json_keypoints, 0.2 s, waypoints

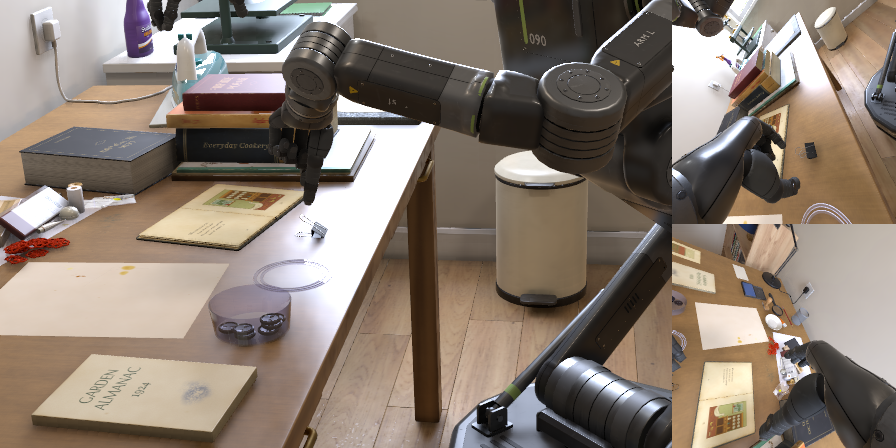R 547 -237 1038, 0 0 -100, 100 0 0, 96, tips 15 -12 123, 21 106 124, 4 106 125, -13 107 122, -28 104 102. L 519 -33 834, 12 -11 -99, 44 89 -5, 31, tips 15 -15 124, 15 -78 125, 6 -44 74, -10 -40 66, -21 -39 60. Camera 1223 1179 1306, -49 -80 -35, -84 54 -6
{"right": {"points": [547.3, -236.8, 1158.4, 489.0, -236.6, 1038.5, 605.0, -236.7, 1038.2], "thumb": [14.9, -11.9, 123.1], "index": [21.1, 105.6, 124.2], "middle": [3.9, 106.2, 125.3], "ring": [-12.6, 106.7, 121.6], "little": [-28.2, 104.3, 102.2]}, "left": {"points": [504.5, -19.7, 952.6, 530.6, -10.7, 833.1, 508.1, -56.0, 835.5], "thumb": [14.6, -15.3, 124.2], "index": [15.0, -78.1, 125.2], "middle": [6.4, -43.8, 73.9], "ring": [-10.1, -40.3, 66.1], "little": [-21.1, -39.0, 59.5]}}

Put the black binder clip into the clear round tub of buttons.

{"right": {"points": [547.3, -236.7, 1158.0, 489.0, -236.5, 1038.2, 605.0, -236.6, 1037.9]}, "left": {"points": [491.4, -33.7, 948.2, 521.4, -26.7, 829.5, 491.5, -67.5, 830.3], "thumb": [14.7, -15.8, 124.2], "index": [14.8, -77.5, 125.2], "middle": [6.4, -43.7, 73.9], "ring": [-10.2, -40.4, 66.3], "little": [-21.6, -39.0, 59.7]}}
